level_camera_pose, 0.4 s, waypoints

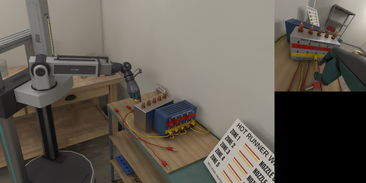R 28 926 1577, 31 95 1, 17 -4 -98, 9, tips 15 28 122, 15 67 123, 6 36 86, -8 31 78, -18 32 70. Base. Camera 1884, 1 48 88, 100 -1 0
R507732644531595501517496402009t500500500i500500500m500500500r500500500l500500500 B500500500

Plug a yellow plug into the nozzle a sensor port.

R508732654525595517557499418009t500500499
